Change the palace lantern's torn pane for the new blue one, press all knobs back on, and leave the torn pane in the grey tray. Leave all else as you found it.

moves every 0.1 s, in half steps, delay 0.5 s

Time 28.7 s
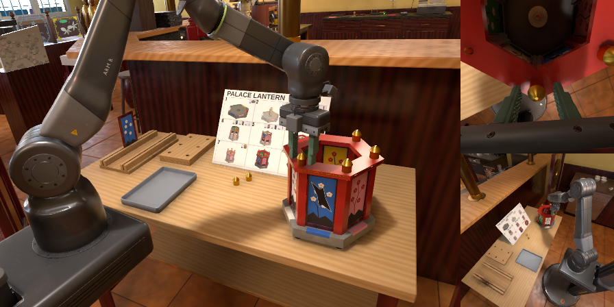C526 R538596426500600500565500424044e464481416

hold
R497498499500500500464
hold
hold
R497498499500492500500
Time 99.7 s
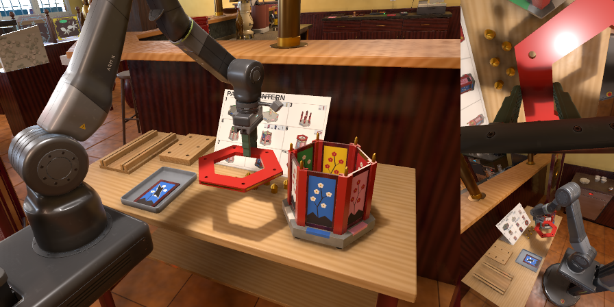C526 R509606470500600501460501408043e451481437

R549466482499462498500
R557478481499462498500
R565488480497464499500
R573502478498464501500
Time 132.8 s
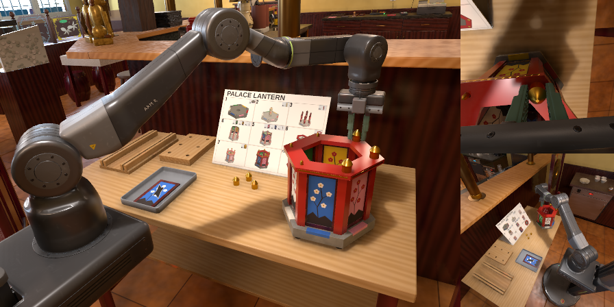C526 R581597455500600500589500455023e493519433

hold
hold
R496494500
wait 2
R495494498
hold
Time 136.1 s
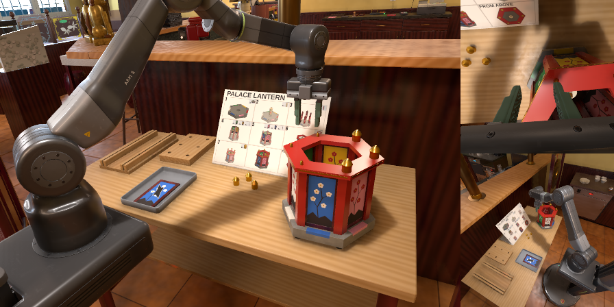C526 R548592472500600500589499455044e471495438

R431574531
R442584526
R451592522
R462596517
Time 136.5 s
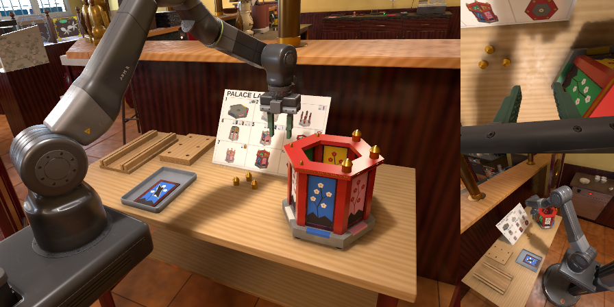C526 R528605482501600500589499455044e462492445

R474594511
R485580507
R492558501
R496530500
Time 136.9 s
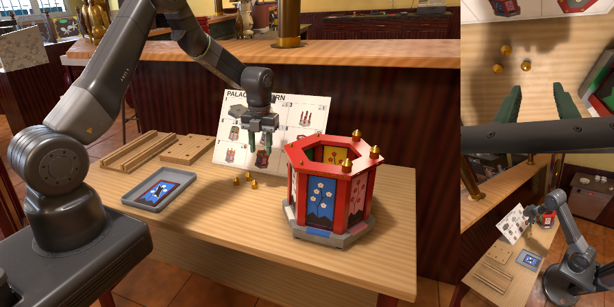C526 R516621487500600500589499455044e460495451

R497510499
hold
hold
hold
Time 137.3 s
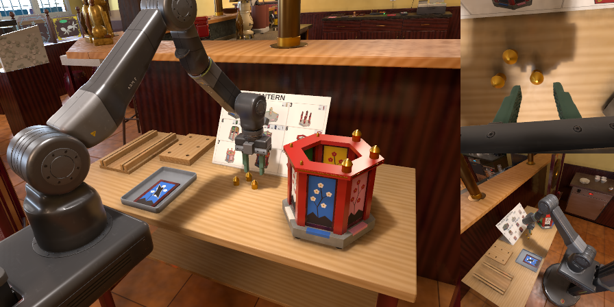C526 R511641490500600500589500455044e464508461

hold
R501500497
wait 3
R500518500
R500536500
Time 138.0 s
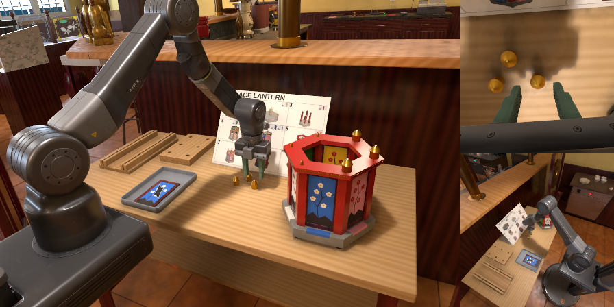C526 R511642490500600500589500455044e464509461

R500544500
R500538500
R499524498
hold
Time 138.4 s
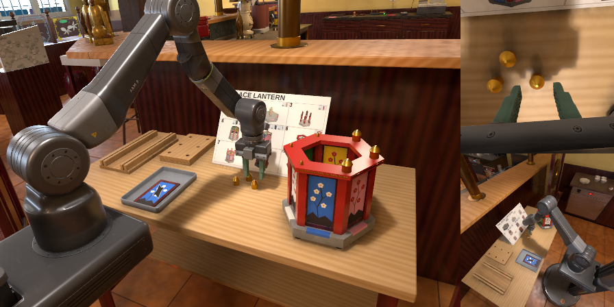C526 R512643490500600500589500455044e465509461

hold
R499498498500500500460
R499498498500500500460
R497498499500500500460
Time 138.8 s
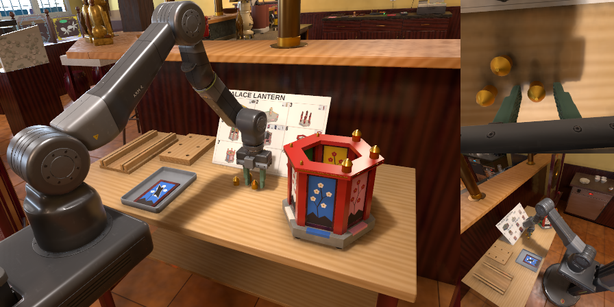C526 R512652490500600500589500455044e467515464

R497498499
R497498499500500500472
hold
hold
hold
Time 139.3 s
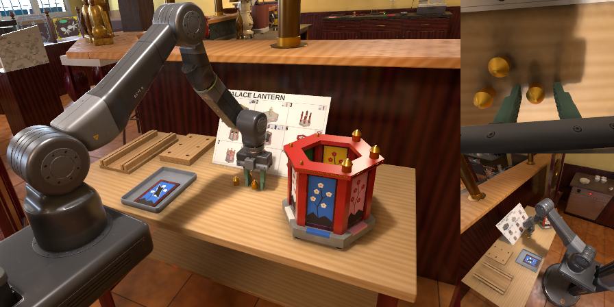C526 R512652490500600500589500455039e468516464

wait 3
R499476498
R498448496
R500418491
R503400488
R506392480
R510394474
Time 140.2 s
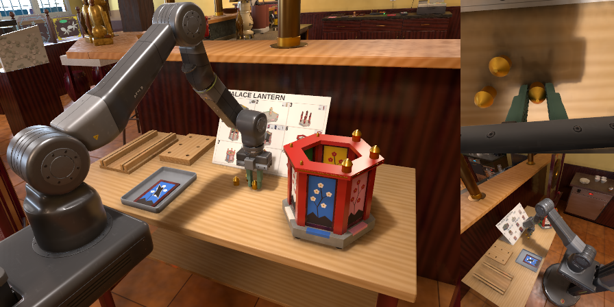C526 R512652490500600500589500455023e468516464

R513398461
R517404451
R521410440
R524416432
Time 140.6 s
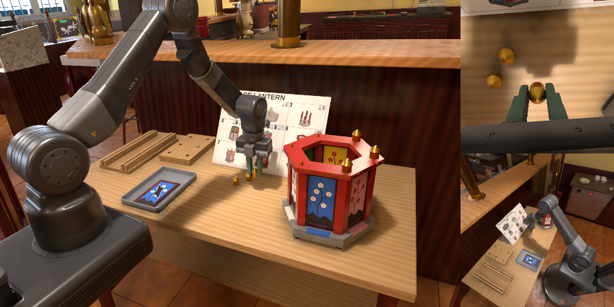C526 R513633488500600500589500455023e462501456

R527424424
R530434416
R534444410
R535450408
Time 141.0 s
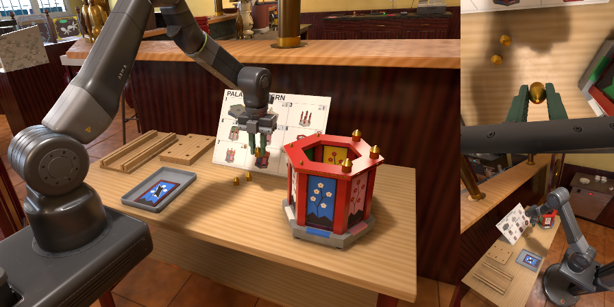C526 R515615481500600500589500455023e458491447

R537456407
R536462405
R536464405
R535466408
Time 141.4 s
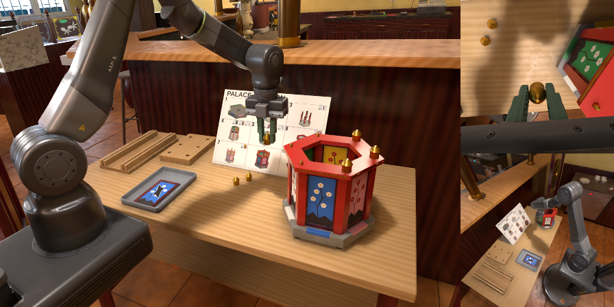C526 R522598465500600500589500455023e456482433

R530484421
R521510438
R513532466
R505540487
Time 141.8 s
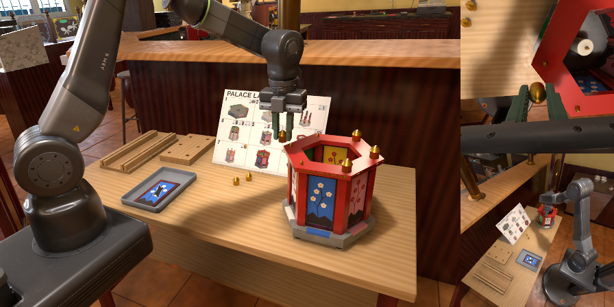C526 R530589445500600500589500455023e457478422

R497528497
R496508500
hold
hold
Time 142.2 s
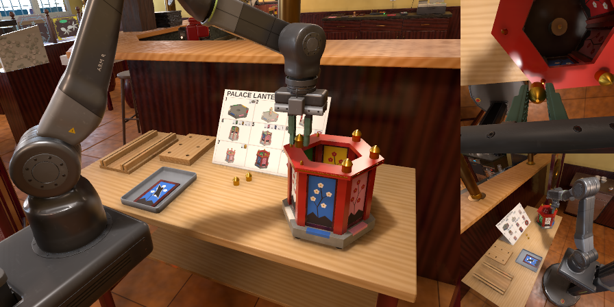C526 R537586427500600500589500455023e460478415

R500504500
R500510500
R497514499
R497516499
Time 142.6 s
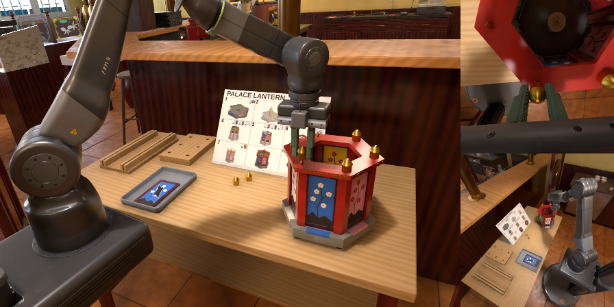C526 R538592426500600500589500455023e463480415

R497516499
R497516499
R497510499
hold
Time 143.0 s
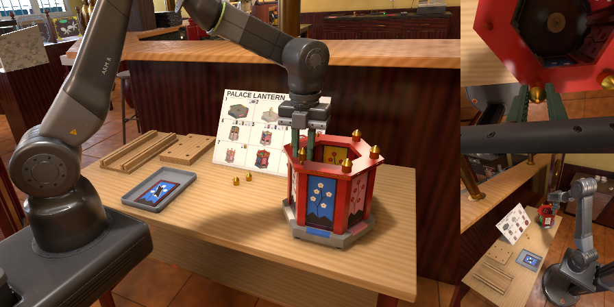C526 R538593426500600500589500455023e464480415

R497502499
R497496499
hold
hold
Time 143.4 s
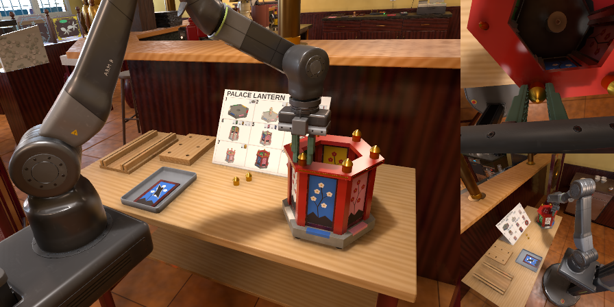C526 R538596426500600500589500455023e465481416

R496498500
R496502500500500500521
hold
hold
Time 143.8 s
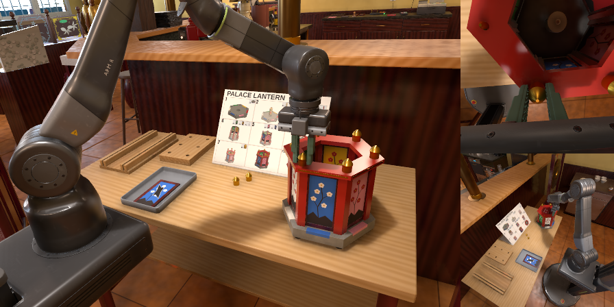C526 R538596426500600500589500455023e465481416

hold
hold
hold
R497494499
R497474499
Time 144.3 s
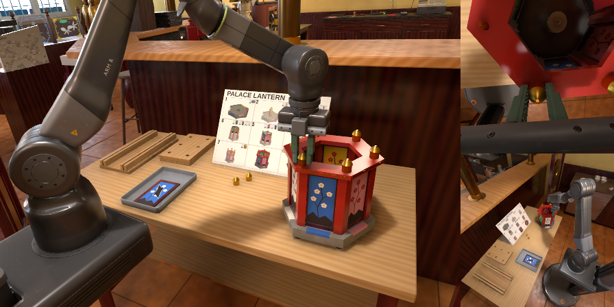C526 R538596426500600500589500455023e465481416

R498450501
R493424510
R488412523
R478436545
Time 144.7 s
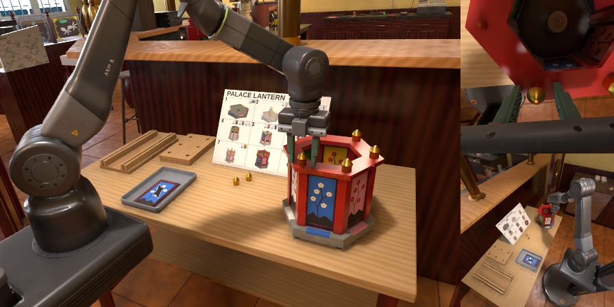C526 R538597426500600500589500455044e465481416

R470474566
R464514582
R461542585
R461558585
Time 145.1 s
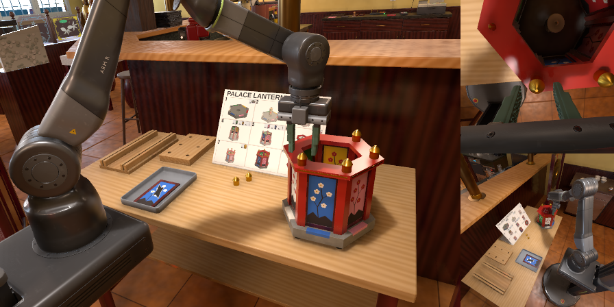C526 R538587426500600500589500455044e461478415

R463560584
R463560584
R463558584
R463558584
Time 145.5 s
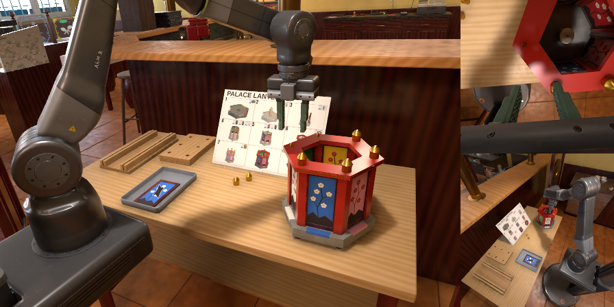C526 R531582442500600500589500455044e455476421

R462558583
R464560582
R467560583
R467558583
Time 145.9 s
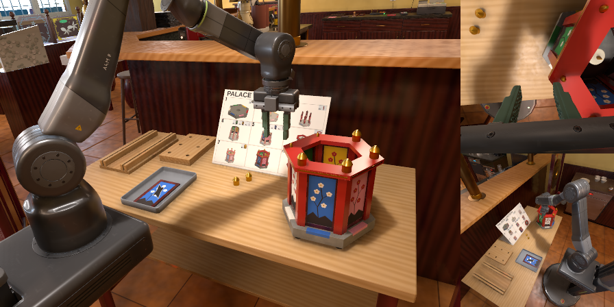C526 R525593458500600499589500455044e456480429

R464560582
R467566578
R472576570
R478586554
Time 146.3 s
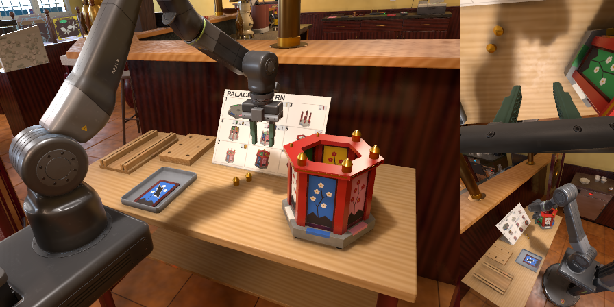C526 R518607476500600499589500455044e457487442

R483590536
R490574517
R496552506
R498526501
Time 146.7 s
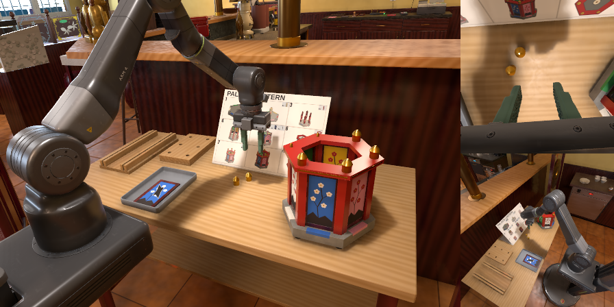C526 R510622496500600499589500455044e457500459

R497508499
hold
hold
R501518502
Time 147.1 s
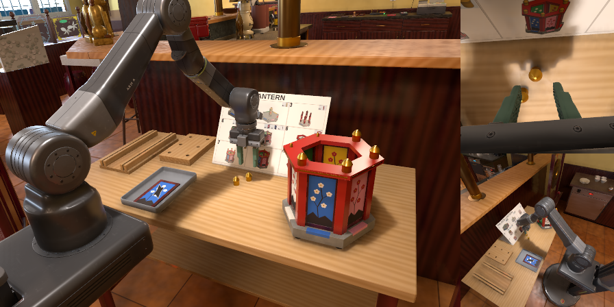C526 R507640503500600499589500455044e460511467

R500538504
R500546504
R499538503
R497522499
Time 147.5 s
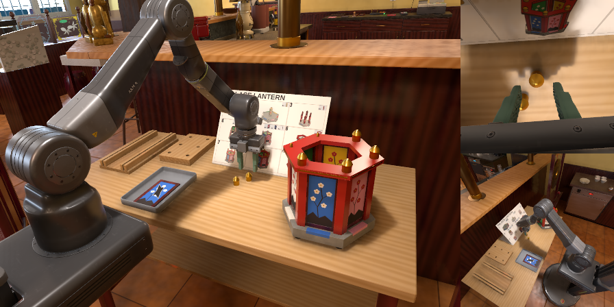C526 R507642503500600500589500455044e460512467

hold
R499500498
R499500498502500499460
R499500498500500500460
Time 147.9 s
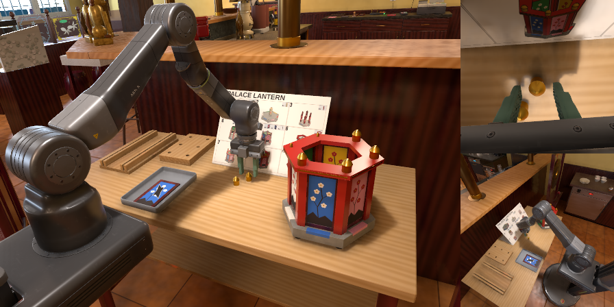C526 R507650504500600500589500455044e462518470

R499498498500500500460
hold
hold
R497498499500500500476
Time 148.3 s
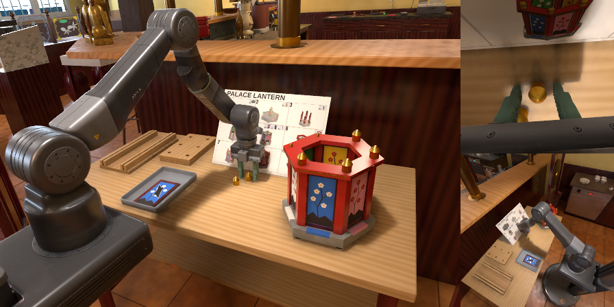C526 R507652504500600500589500455044e462519471

hold
hold
R499498498
hold
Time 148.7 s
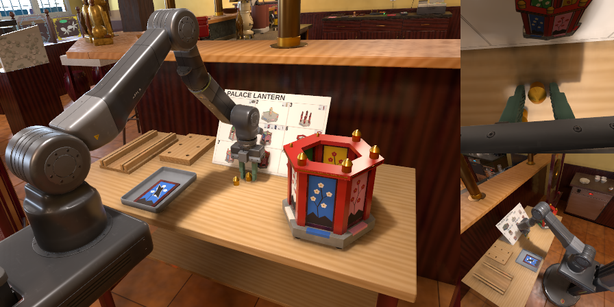C526 R507652504500600500589500455024e462519471

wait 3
R501474497
R504446494
R519420483
R535408471
R552408459
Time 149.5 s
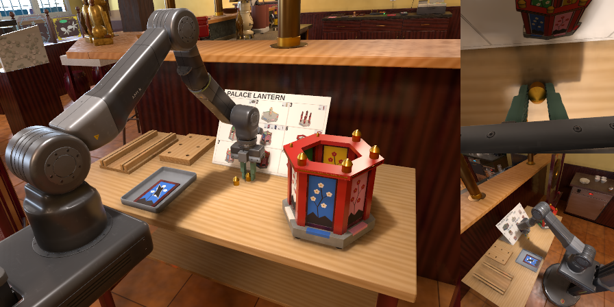C526 R507652504500600500589500455023e462519471

R560416453
R564420452
R564418452
R562416453
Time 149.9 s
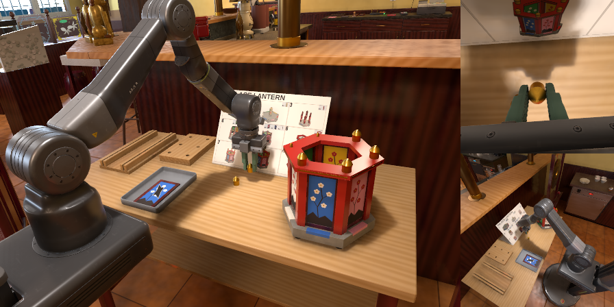C526 R510640502500600500589500455023e461512467

R562418453
R562418453
R561418451
R561418451
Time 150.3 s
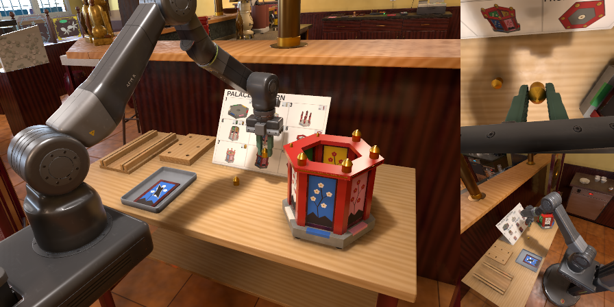C526 R525619491500600500589500455023e465501453

R562420453
R563422454
R558432454
R546468462
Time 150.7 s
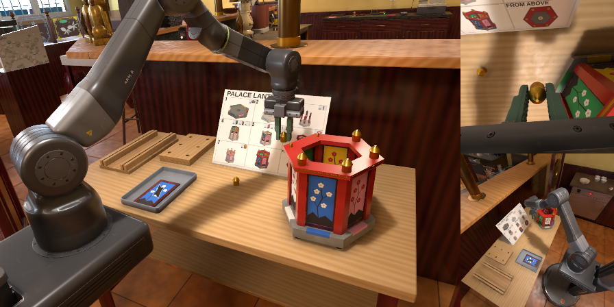C526 R537604482500600500589500455023e467497446

R533508472
R518536486
R506542495
R499528498
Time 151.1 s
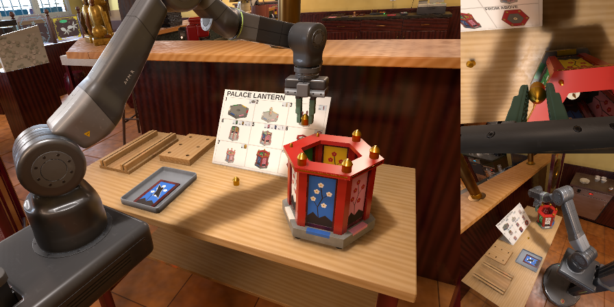C526 R551587472500600500589500455023e471495438

hold
hold
hold
hold
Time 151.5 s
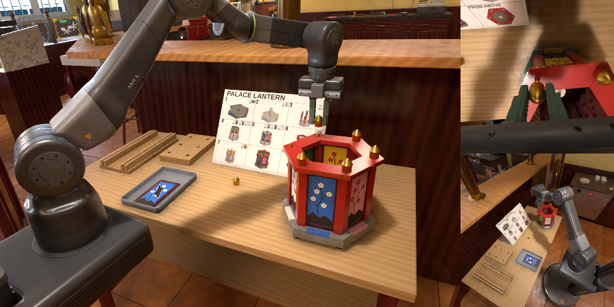C526 R558591467500600500589500455023e476499436

hold
R496498500
hold
R496498502
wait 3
R496502500
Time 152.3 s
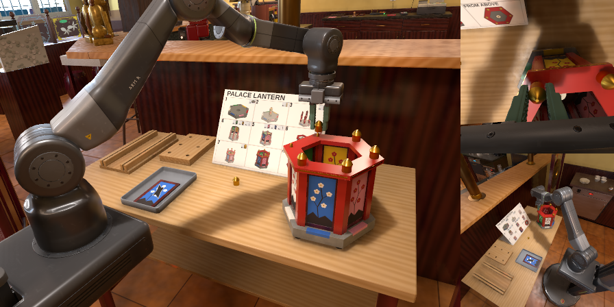C526 R558592466500600500589500455023e476499436

R496506500
R496512500
R497516499
R497516499
R497514499
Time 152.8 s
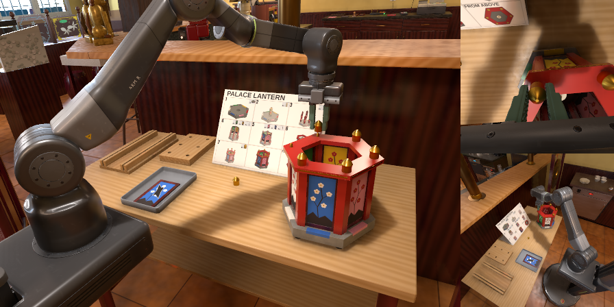C526 R558592467500600500589500455023e476500437

R497508499
R497504499
R497500499
R497496499
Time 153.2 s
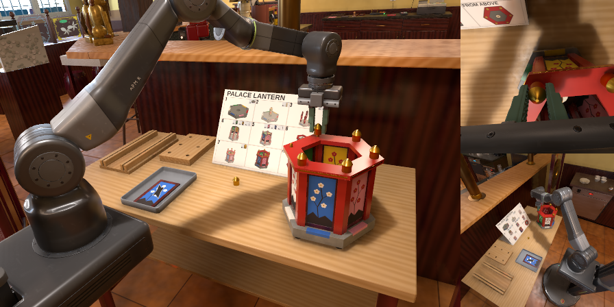C526 R557595467500600500589500455023e477500437

hold
hold
hold
R497494499
hold
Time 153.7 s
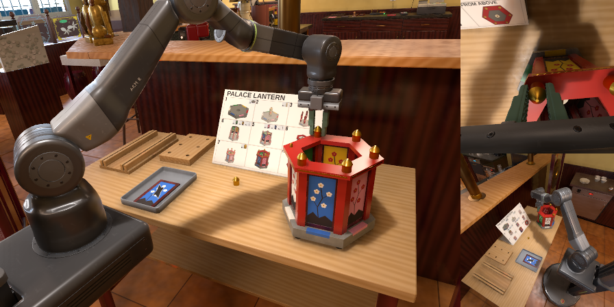C526 R557596467500600500589500455023e477501437

R497494499
hold
hold
hold
R497498499
R497500499499500498521
R497500499
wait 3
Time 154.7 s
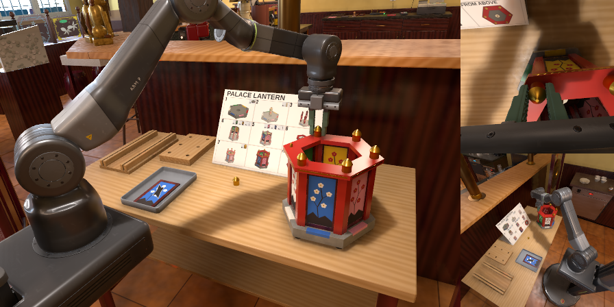C526 R557596467500600500589500455023e477501437

hold
R496494500
R496476500
R496452500
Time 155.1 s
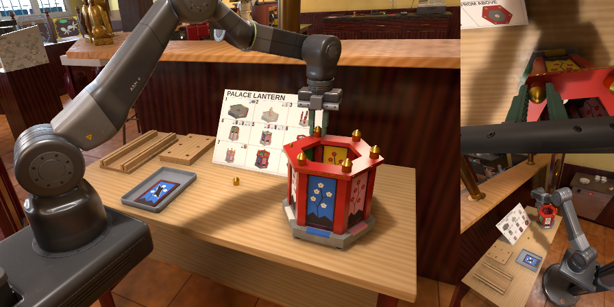C526 R557596467500600500589500455035e477501437

R490426502
R479418507
R462442517
R448482525
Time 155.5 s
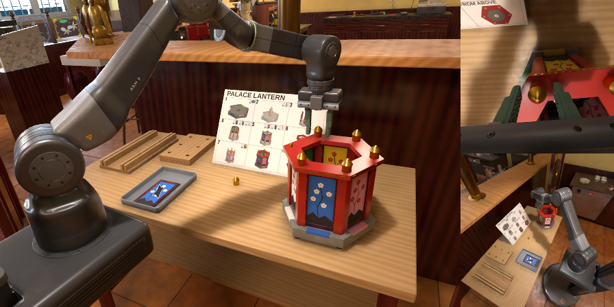C526 R557596467500600500589500455044e477501437

R437528530
R431558533
R430572534
R431574533
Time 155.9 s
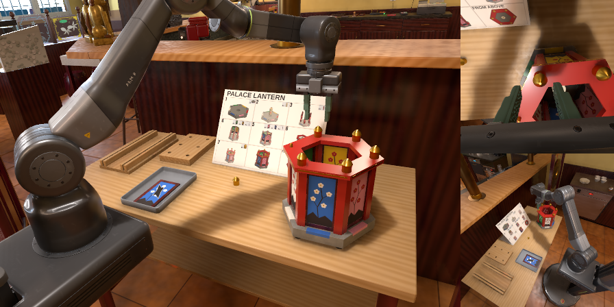C526 R555581468501600500589499455044e471493435

R431576531
R431576531
R431576531
R431576531
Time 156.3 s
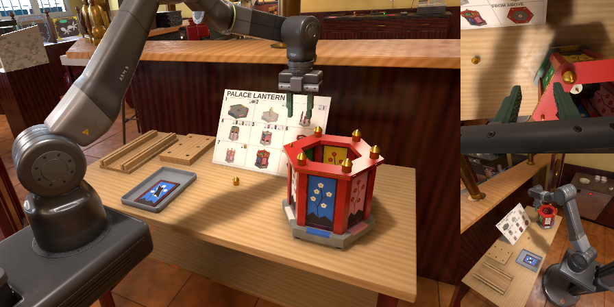C526 R541589475501600500589499455044e465491439

R431576531
R432578530
R433578532
R433574532
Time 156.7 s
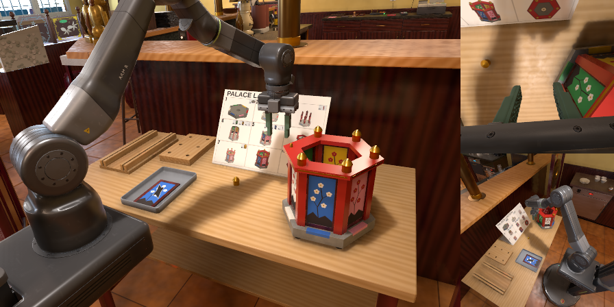C526 R529603481501600500589499455044e462492444

R433572532
R435570531
R448556525
R463538514
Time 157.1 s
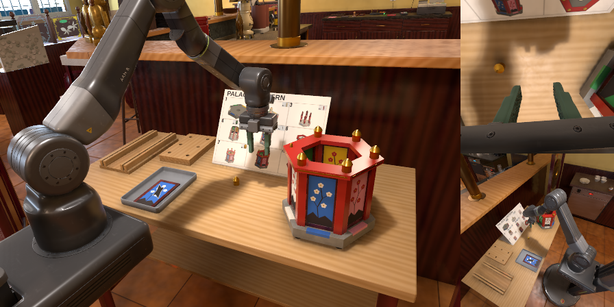C526 R514621488501600500589499455044e459496452

R481518506
hold
hold
hold
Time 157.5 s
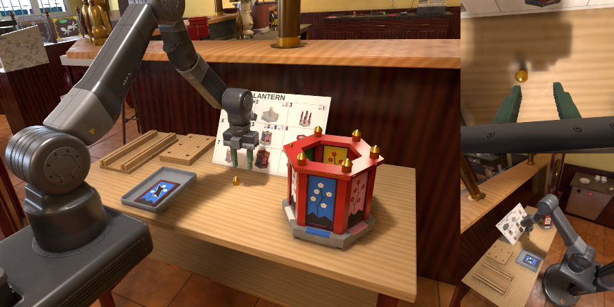C526 R501637495501600500589499455044e456503463

hold
R499500498
R501500497
R502500499
